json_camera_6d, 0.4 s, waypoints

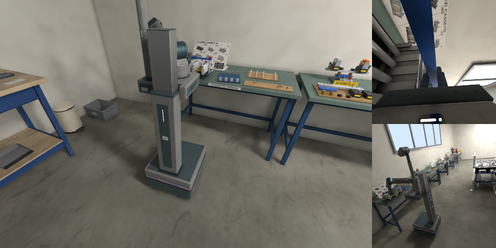R 89 -669 1678, 85 -28 45, 1 -83 -55, 14. Base. Camera 569, 0 -82 -57
{"arm": {"position": [0.089, -0.669, 1.678], "rotation": [-0.527, -0.477, 0.704, 0.015, -0.833, -0.553], "gripper": 0.014}, "base": [0.000, 0.000, 0.000]}

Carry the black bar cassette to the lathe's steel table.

{"arm": {"position": [0.090, -0.678, 1.669], "rotation": [-0.525, -0.480, 0.703, 0.002, -0.827, -0.563], "gripper": 0.000}, "base": [-0.006, 0.000, 0.001]}
